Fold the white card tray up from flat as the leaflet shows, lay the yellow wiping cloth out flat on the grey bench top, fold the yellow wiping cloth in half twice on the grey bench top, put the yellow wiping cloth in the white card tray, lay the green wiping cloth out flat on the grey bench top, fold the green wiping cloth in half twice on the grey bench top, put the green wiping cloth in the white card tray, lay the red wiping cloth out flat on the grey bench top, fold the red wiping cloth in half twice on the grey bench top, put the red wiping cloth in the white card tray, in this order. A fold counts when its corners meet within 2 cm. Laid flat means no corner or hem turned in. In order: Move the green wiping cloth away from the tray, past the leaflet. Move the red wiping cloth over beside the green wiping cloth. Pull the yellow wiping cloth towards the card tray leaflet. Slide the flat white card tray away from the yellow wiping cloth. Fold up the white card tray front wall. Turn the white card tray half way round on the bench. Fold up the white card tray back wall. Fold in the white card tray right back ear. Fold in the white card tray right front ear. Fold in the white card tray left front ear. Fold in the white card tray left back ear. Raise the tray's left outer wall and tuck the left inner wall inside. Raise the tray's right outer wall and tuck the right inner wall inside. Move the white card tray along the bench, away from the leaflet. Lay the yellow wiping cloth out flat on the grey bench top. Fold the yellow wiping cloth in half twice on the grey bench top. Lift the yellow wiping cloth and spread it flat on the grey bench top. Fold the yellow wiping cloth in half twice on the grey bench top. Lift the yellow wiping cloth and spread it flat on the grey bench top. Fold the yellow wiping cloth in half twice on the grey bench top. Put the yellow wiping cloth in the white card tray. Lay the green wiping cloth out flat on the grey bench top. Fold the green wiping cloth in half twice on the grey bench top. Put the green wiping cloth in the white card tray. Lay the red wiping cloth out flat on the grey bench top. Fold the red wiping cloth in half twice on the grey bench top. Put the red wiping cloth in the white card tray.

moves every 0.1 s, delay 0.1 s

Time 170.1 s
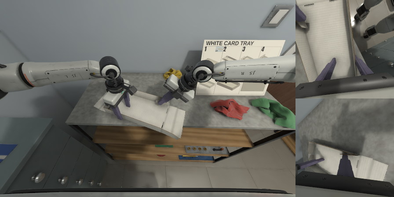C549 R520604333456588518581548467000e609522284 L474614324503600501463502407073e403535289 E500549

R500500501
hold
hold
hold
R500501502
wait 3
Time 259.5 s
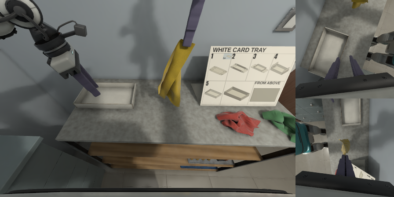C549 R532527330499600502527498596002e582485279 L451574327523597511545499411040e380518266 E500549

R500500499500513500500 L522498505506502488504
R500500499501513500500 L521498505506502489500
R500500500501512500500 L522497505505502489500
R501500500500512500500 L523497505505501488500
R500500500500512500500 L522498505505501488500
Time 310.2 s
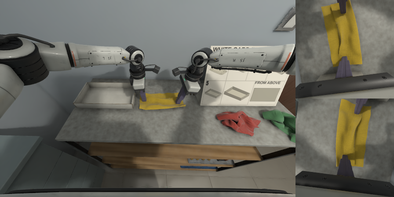C549 R544608340486599502499498600000e602522287 L499613346515599501501501400000e431526298 E500549

R500500513 L500500508
hold
hold
hold
R500490500 L501489501
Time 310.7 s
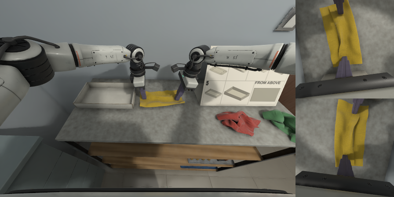C549 R544608345486599502499498600000e599524290 L500613350515599501501501400000e433528298 E500549

R500481498500500500514 L501480500500499500514
R502483495500499499512 L500482493500498501512
R505492492500497498525 L498491484500497502525
R507496489500496498500e506492495 L497497475500496502500
R508498487500496499527 L497498470500496501537
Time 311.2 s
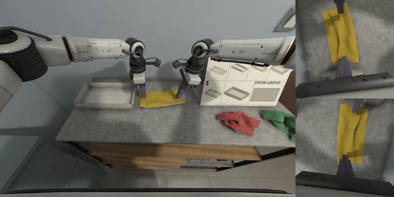C549 R545602344487599502498498600000e601520288 L500606348514599501503501400000e431523297 E500549

R507498489500496499500 L498498472499496501500
R506499492499497498500 L499499479499497501500
R503501496499498499500 L500502489499498501500
R500505499 L500504497
R500509500 L501509499
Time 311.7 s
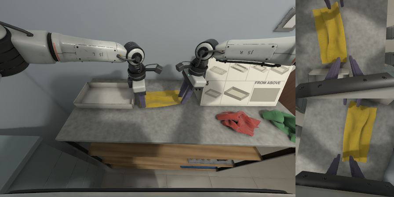C549 R548602338490599501491498600037e604518286 L498606335511599502510501400037e425519296 E500549

R500513500 L501513500
R500516500 L500516500
R500516500 L500517500e502505501
R500510500 L500511501
R500504500 L500503501
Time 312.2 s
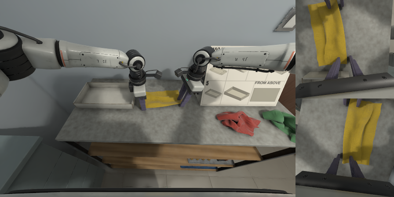C549 R548609338490599501491498600037e604522287 L498613334511599502510500401037e427522296 E500549

hold
hold
R500503500500500500495 L500502500500500500495
hold
hold
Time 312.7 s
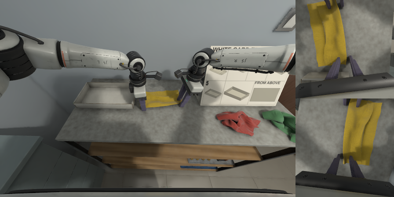C549 R548609339490599502491497600036e604522287 L498613335511599502510501401037e427522297 E500549

R500503500499500500505 L500502500499500500505
R500503499499500500514
hold
hold
R501503499499500500488 L499502500
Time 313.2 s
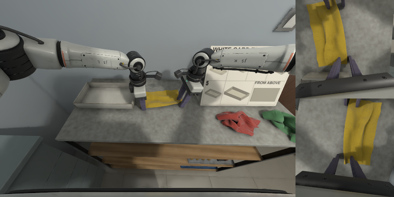C549 R548609339490599502491497600046e604522287 L498613335511599502510501401032e427522297 E500549

R501503500499500500480 L499502500500500500494
hold
hold
hold
hold
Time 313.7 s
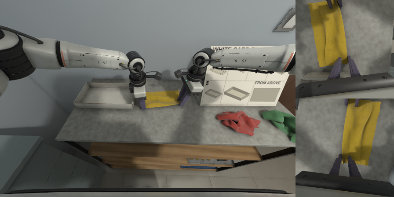C549 R548609339490599502491497600026e604522287 L498613335511599503510502401026e427522297 E500549

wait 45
R500502498499500500495 L500502499499500500492
hold
hold
R501502499499500500505
R501502499499500500497
hold
R500502499499500500495 L500502499499501500495
